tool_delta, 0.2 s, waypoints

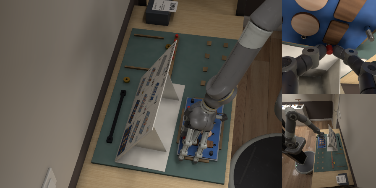R 109 1433 924, -41 91 -8, 8 -6 -100, 9, tips 0 -16 175, 30 94 176, 0 16 178, -30 95 176. Base. Camera 1487, -3 78 62, 100 4 0

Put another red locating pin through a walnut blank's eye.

R500499500500500499510t500494500i500501500m500504500r500501500 B500500500
